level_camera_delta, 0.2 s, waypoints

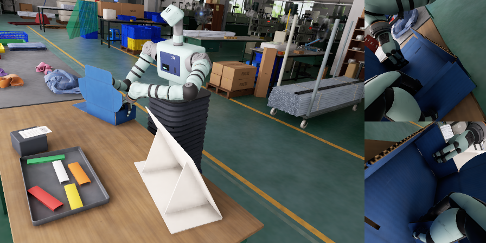R -461 636 1524, -22 96 -19, 64 -1 -77, 0, tips 14 32 104, 18 42 105, 4 41 104. L -265 621 1426, 4 100 -2, 84 -5 -54, 11, tips 13 -28 103, 19 -52 104, 3 -53 103. Base. Camera 1462, 4 40 91, 100 -10 0

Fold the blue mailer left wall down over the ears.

R501501499500500500500t503526487i498483492m500495497 L500504499500500499489t504470485i498519493m501511497 B499500500
